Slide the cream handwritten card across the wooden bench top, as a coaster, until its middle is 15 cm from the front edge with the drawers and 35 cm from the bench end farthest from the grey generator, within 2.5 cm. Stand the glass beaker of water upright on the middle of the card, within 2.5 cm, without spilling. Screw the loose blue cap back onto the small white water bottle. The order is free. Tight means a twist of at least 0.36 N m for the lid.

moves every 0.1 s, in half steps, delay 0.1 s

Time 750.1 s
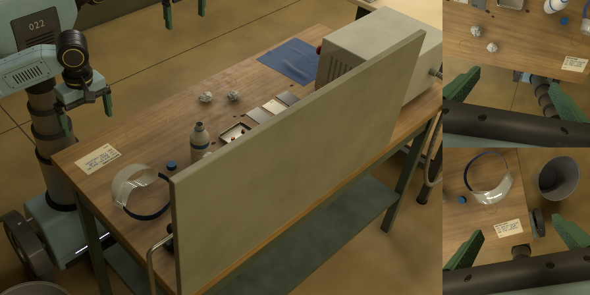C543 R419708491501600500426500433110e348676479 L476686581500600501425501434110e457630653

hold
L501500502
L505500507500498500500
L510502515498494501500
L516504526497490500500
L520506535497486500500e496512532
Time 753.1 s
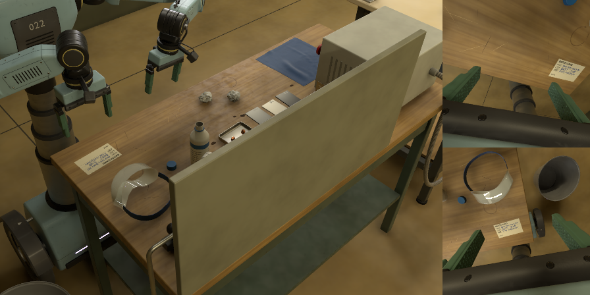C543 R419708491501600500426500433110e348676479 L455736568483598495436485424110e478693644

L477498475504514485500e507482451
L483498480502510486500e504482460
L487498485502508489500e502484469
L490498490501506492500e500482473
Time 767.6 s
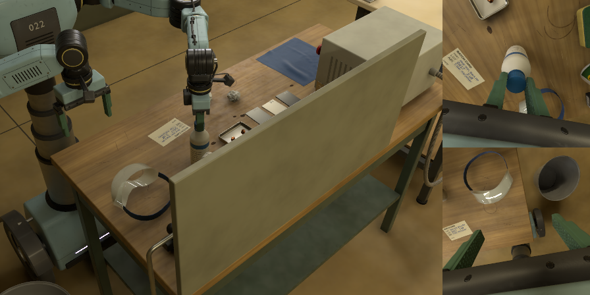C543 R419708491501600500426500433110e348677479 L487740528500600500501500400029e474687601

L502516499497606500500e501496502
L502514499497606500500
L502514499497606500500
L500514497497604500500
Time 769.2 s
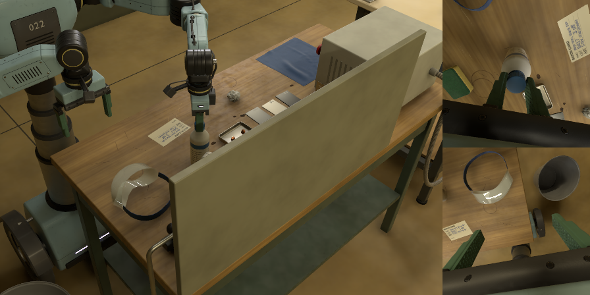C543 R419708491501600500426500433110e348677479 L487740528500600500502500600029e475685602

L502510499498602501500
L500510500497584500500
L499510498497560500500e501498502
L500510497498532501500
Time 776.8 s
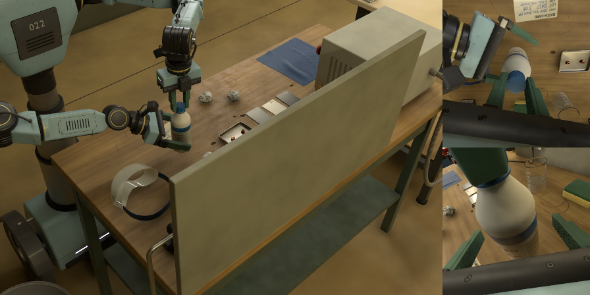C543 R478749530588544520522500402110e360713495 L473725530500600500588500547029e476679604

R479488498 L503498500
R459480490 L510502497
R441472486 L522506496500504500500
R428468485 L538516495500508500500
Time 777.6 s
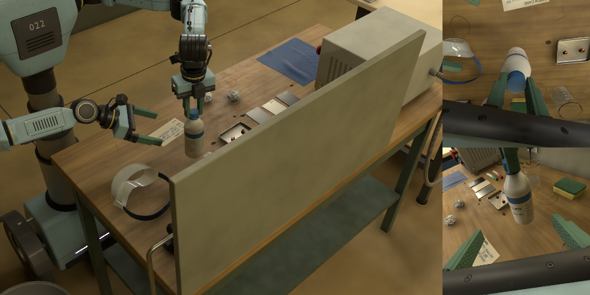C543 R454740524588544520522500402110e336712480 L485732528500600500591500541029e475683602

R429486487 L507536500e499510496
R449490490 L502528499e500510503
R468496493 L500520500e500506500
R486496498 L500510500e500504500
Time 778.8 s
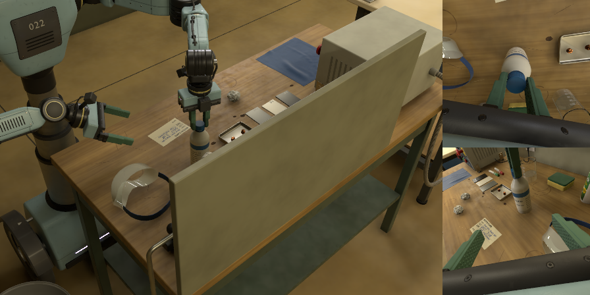C543 R439737521588544520522500402110e324711476 L487741527500600500592500539029e475685602

hold
hold
hold
hold
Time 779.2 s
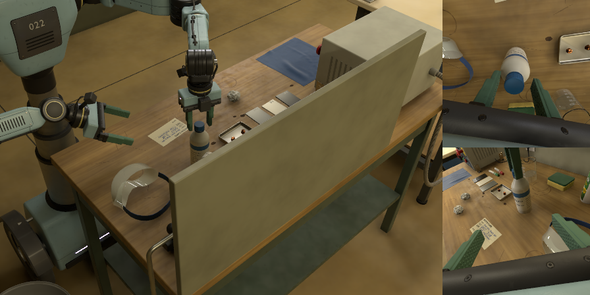C543 R439737521588544520522500402110e324711476 L487741528500600500592500539057e475685602

hold
L499498498500498500500
L499488498500488500500
L500478500500476500500
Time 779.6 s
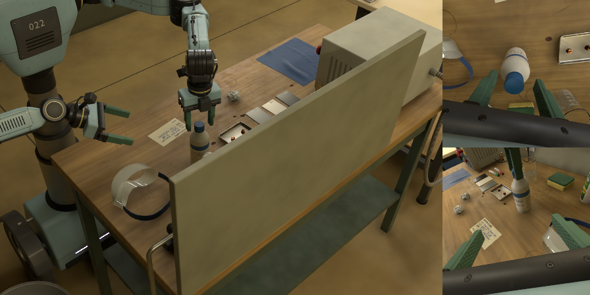C543 R439737521588544520522500402110e324711476 L487741528500600500592500540059e475685602

L503466500500456500500
L506458501501436502540
L514468502506418508540
L522486504509408516540e495494486
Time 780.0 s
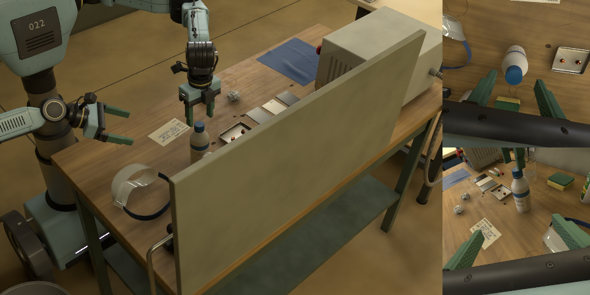C543 R439737521588544520522500402110e324711476 L488734528500600500574500567068e475683602

L530504503508404521528e494500485
L535516504508404521500
L537524503504408522500
L537524500499408523500
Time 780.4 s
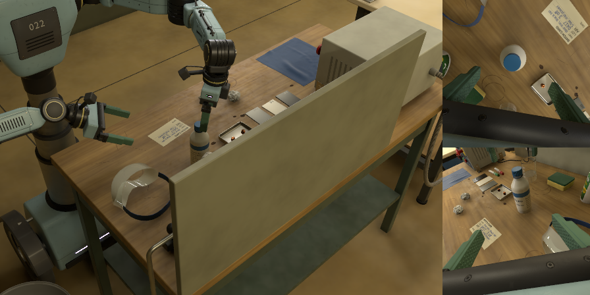C543 R439737521588544520522500402110e324711476 L494733529485599500511502599110e473683598

L540524501495406521500
L540522498490406520500
L544520496487408519500e514520551
L546520496486408518500e516516557
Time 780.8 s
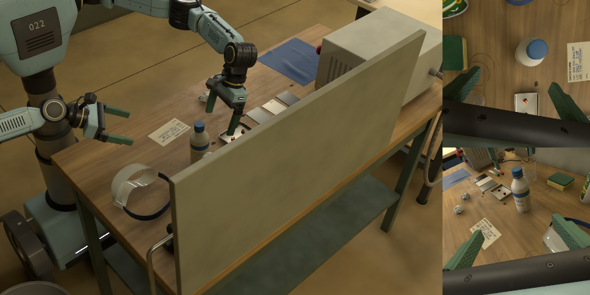C543 R439737521588544520522500402110e324711476 L502739528476595481443502582110e475689602

L549520497482408513500
L550522498479406508500
L552520500479406505500
L553518502478408504500
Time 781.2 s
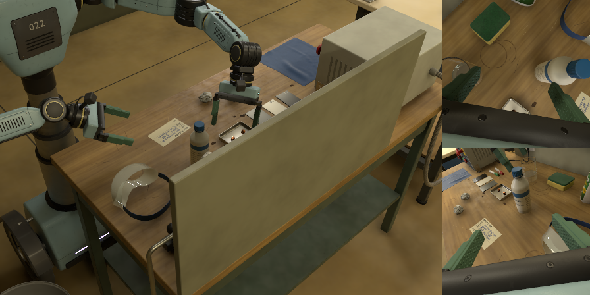C543 R439737521588544520522500402110e324711476 L513743528491588454403502524110e478693617

L551518503480412500500
L548518505481420494500
L546518506484422492500e494530512
L546518509484422492500e491540494
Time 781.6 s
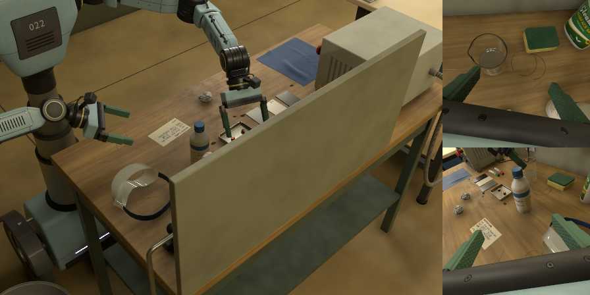C543 R439737521588544520522500402110e324711476 L524747528526580446409502459110e478696626

L539514509485436493500
L526508506491456494500
L515504504495476496500
hold
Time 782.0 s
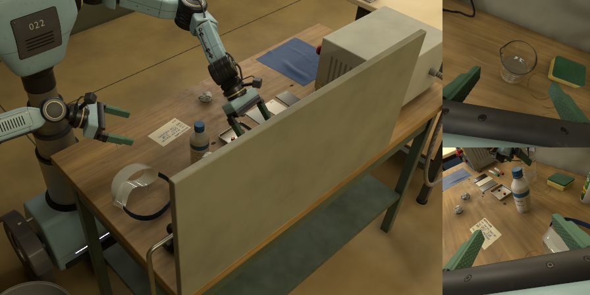C543 R439737521588544520522500402110e324711476 L532750530555572457438500421110e477702624

L501502502500498500500
hold
hold
L502504496
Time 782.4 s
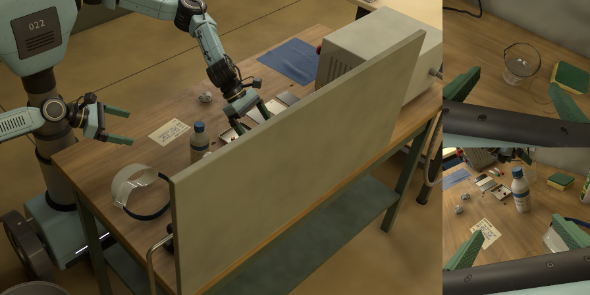C543 R439737521588544520522500402110e324711476 L533750530556572458440500420110e477702624

L506508491
L513520483
L521532475
L528540467
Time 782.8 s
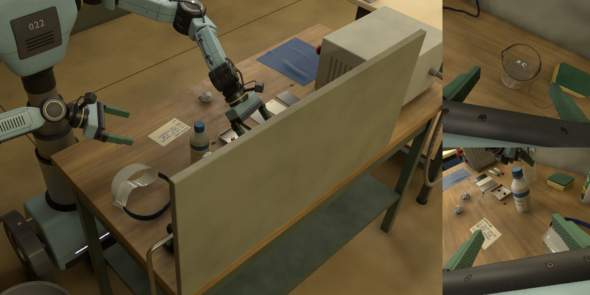C543 R439737521588544520522500402110e324710476 L535754527556572458440500420110e476703621

L532542469
L529538475
L525532480
L518522487
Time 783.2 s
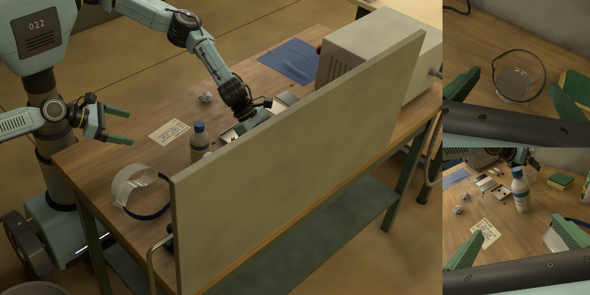C543 R439737521588544520522500402110e324711476 L541762521555572458440500420110e473707608

L510514493
L505506497
L502502499
hold
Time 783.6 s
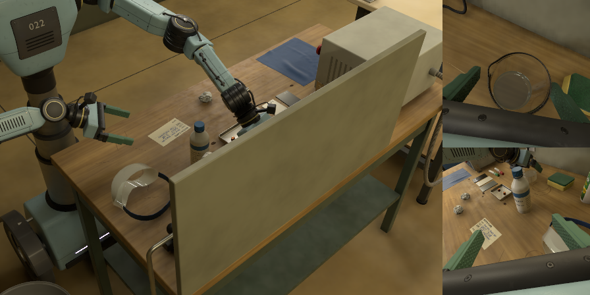C543 R439737521588544520522500402110e324711476 L543765519555572458440500420110e470708602

hold
L501500502500500500493
hold
L500500500500500500493
hold
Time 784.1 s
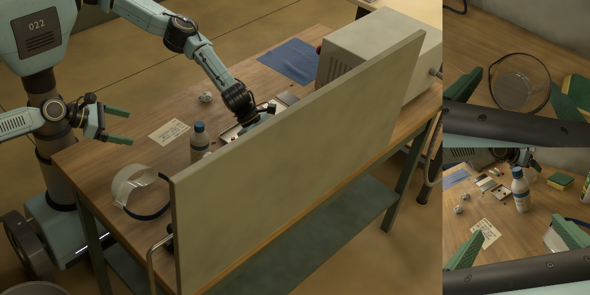C543 R439737521588544520522500402110e324710476 L543765520555572458440500420097e470708602

L500500500500500500493
hold
L500500500500500500493
hold
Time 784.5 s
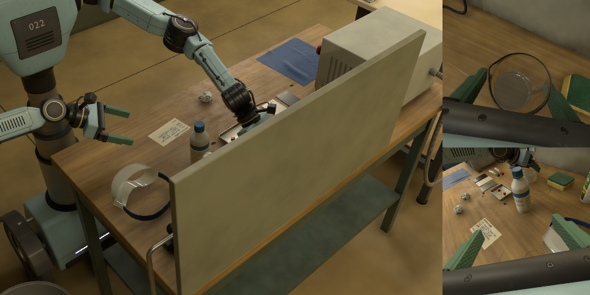C543 R439737521588544520522500402110e324710476 L543765520556572458440500420083e470708602

L500500500500500500493
hold
L500500500500500500493
hold
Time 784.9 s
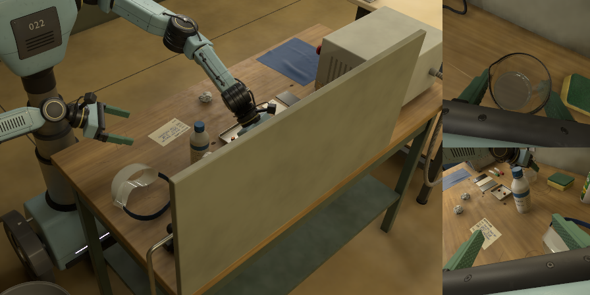C543 R439737521588544520522500402110e324710476 L543765520556572458440500420072e470708602

L500500500500500500493
hold
hold
L499500498500500500504
L499498498
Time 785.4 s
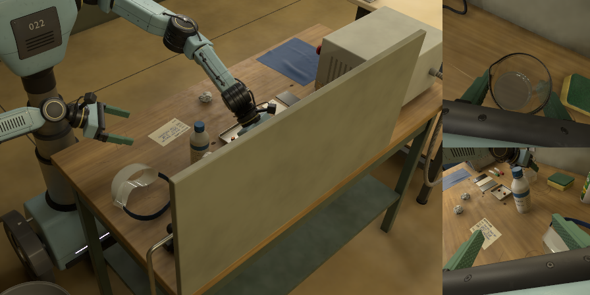C543 R439737521588544520522500402110e324710476 L543765520556572458440500420071e470708602

L499492498
L500482500
L503466500
L498456501
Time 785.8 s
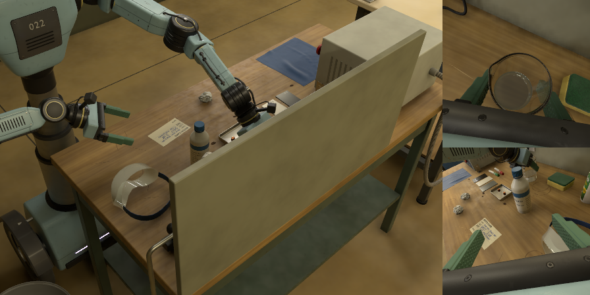C543 R439737521588544520522500402110e324711476 L543763520555572458440500420071e470708602

L490452507
L480458517500504500500e522478551
L463468531500516500500
L447480543500526500500
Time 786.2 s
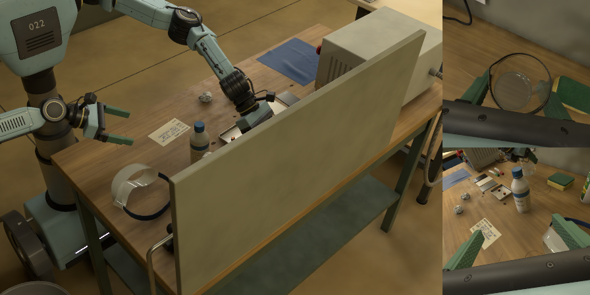C543 R439737521588544520522500402110e324711476 L541754521555572458439500421071e474704609

L436490551500530500500
L430494553500530500500
L426498551500532500500
L425498549500532500500
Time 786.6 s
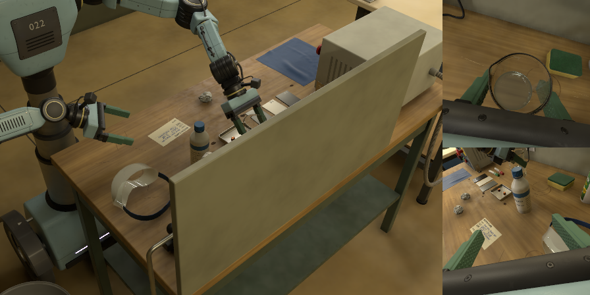C543 R439737521588544520522500402110e324711476 L526751533544572446422501437071e477701636

L422500549498530501500
L419500545498530501500e492476572
L417500542500532500500
L416502538500532500500
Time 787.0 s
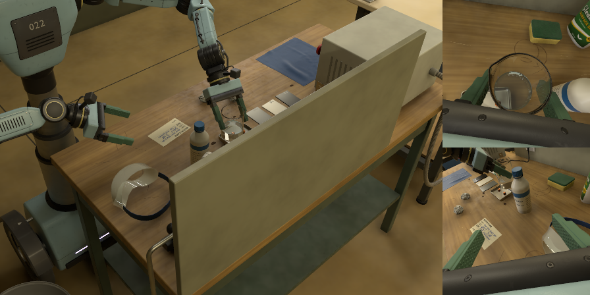C543 R439737521588544520522500402110e324711476 L510751542532571438411500454071e476698649

L414506537501532502500
L412506536500530500500
L412506531500530500500
L411506530500530500500
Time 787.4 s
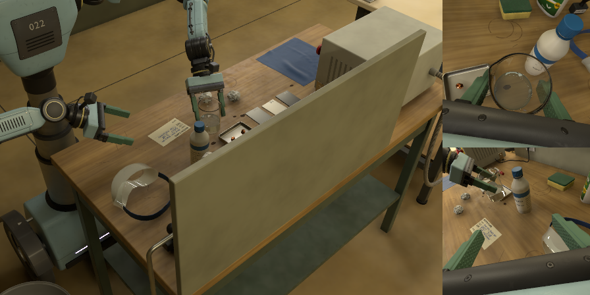C543 R439737521588544520522500402110e324711476 L492752551517572432403500475071e473695660

L410508525500530500500
L410510522500530500500
L415510519501528502500
L427508518501524502500
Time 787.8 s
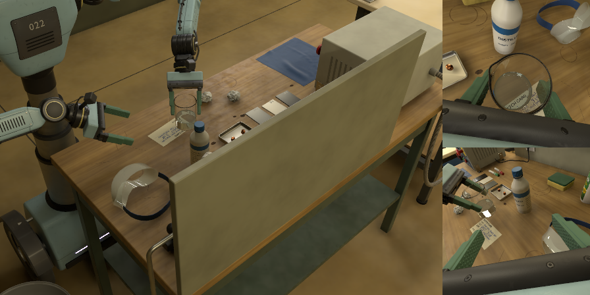C543 R439737521588544520522500402110e324711476 L472754556502572430400501498071e470693667

L448504513500518500500
L469502508500510500500
hold
L496500501
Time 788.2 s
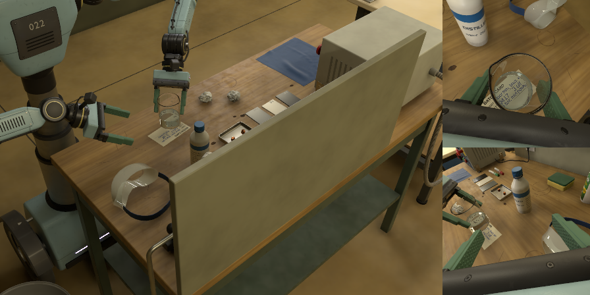C543 R439737521588544520522500402110e324711476 L460755559492572431401500512071e469693668

hold
hold
L500506500
L500512500
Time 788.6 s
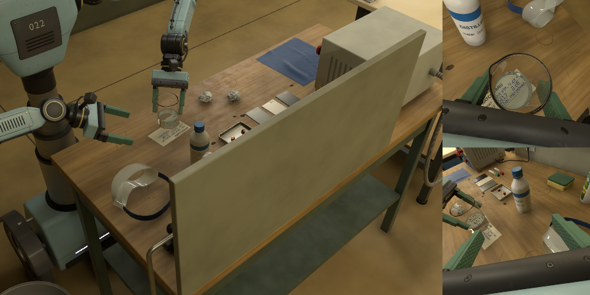C543 R439737521588544520522500402110e324711476 L459755559492572431401500512071e469693668

L501522502
L501530502
L500532500
L500528500
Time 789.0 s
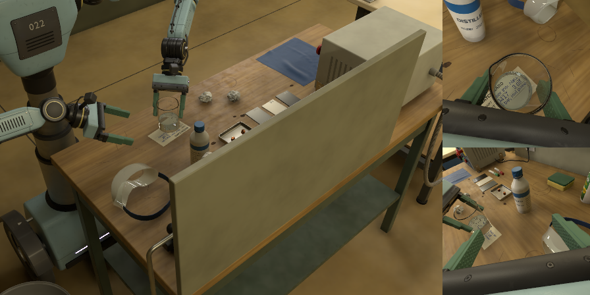C543 R439737521588544520522500402110e324711476 L460760559492572431401500512071e469694668

L500522500
L500516500
L500510500
L500504500
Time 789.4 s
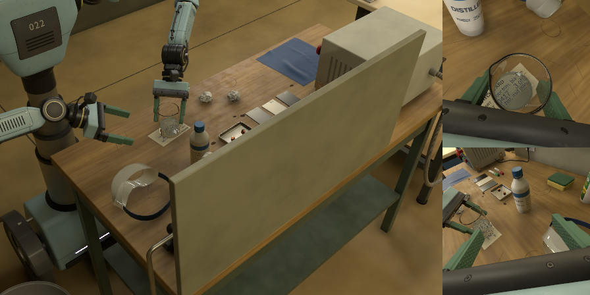C543 R439737521588544520522500402110e324711476 L460765559492572431401500511071e470697666

L501502502
hold
hold
hold
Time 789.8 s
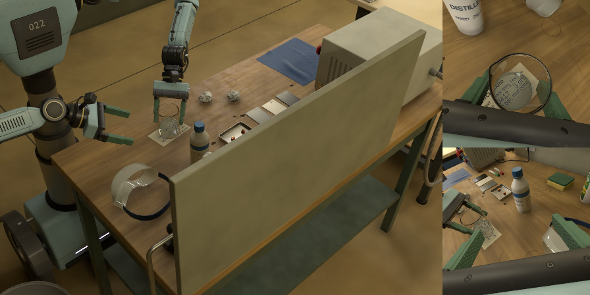C543 R439737521588544520522500402110e324711476 L460765559492572431401500511071e470697666

L500500500500500500539
hold
hold
hold
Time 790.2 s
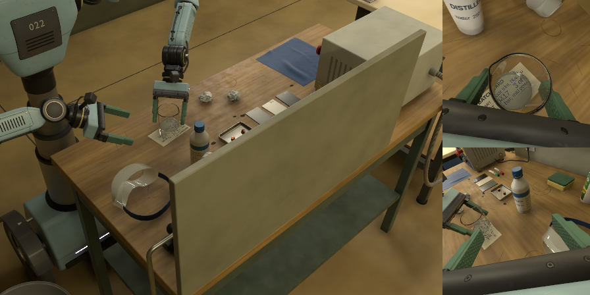C543 R439737521588544520522500402110e324711476 L460766559492572431401500511087e470697666

L500500500
hold
L500498500
L501490504
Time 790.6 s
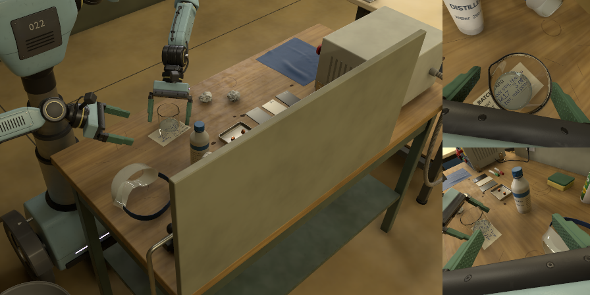C543 R439737521588544520522500402110e324711476 L460766559492572431401500511110e470697666

L501478509
L502458516
L504438522
L503422525
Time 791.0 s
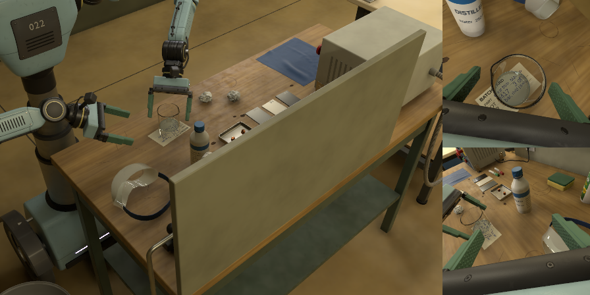C543 R439737521588544520522500402110e324711476 L460761561492572431401500511110e469694669

L501414526
L502412523
L501418519
L500440514500502500500
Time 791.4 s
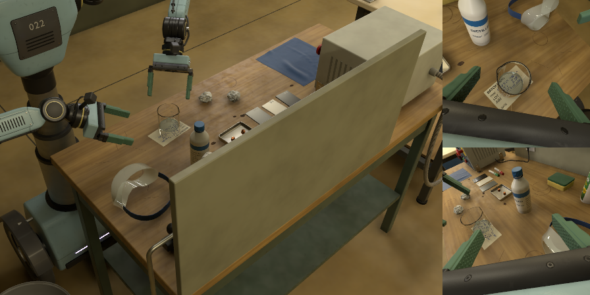C543 R439737521588544520522500402110e324711476 L461742567492572431401500511110e464685678

L501464509
L502482503
hold
hold
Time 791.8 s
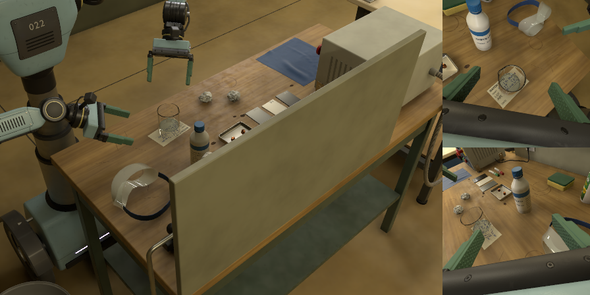C543 R439737521588544520522500402110e324711476 L461733569492572431401500512110e461682681

hold
hold
hold
hold
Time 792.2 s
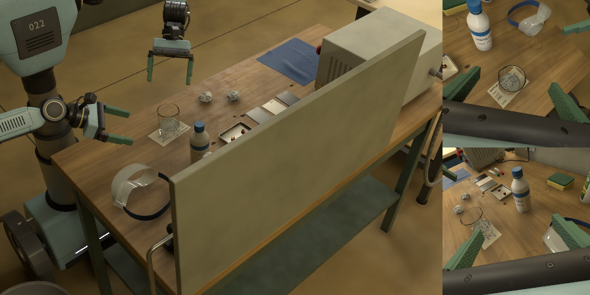C543 R439737521588544520522500402110e324711476 L461733569492572431401500512110e461682681

hold
hold
hold
hold
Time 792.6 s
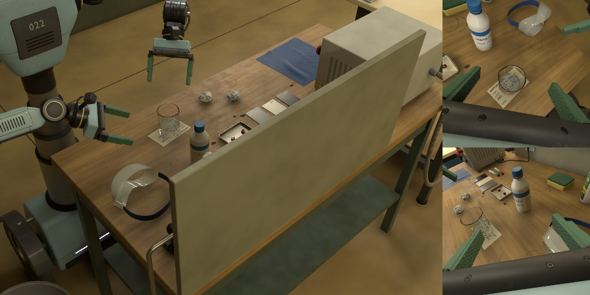C543 R439737521588544520522500402110e324711476 L461733569492572431401500512110e461682681

done
